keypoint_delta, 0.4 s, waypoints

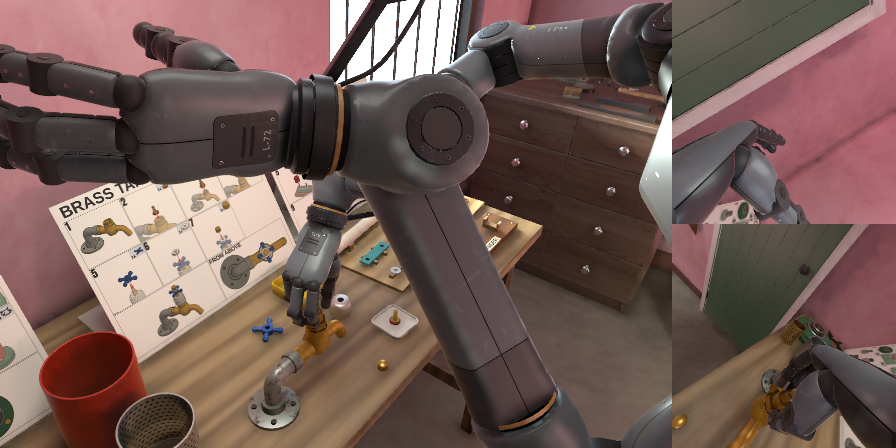R -26 585 639, 1 100 0, -48 0 -88, 30, tips 17 23 124, 26 70 125, 6 70 124, -13 40 66. L -158 96 331, -86 -17 49, 49 2 87, 96, tips 17 13 122, 29 -106 123, 6 -107 125, -18 -107 121. Base. Camera 721, 0 55 84, 100 0 0

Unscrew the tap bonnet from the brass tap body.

R502500498515500471480499524t500501500i500500500m500500500r500500501 L500500500 B500500500
